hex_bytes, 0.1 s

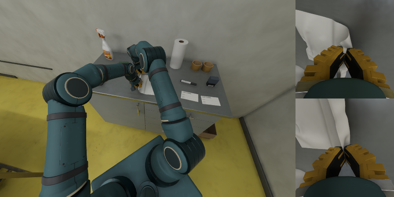R -52 546 683, 25 97 5, -96 24 14, 0. L -70 545 530, 27 93 24, -96 24 15, 0. Camera 606, 0 80 60, 100 0 0

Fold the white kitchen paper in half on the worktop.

800800800800800800FE4800800800800800800FFF
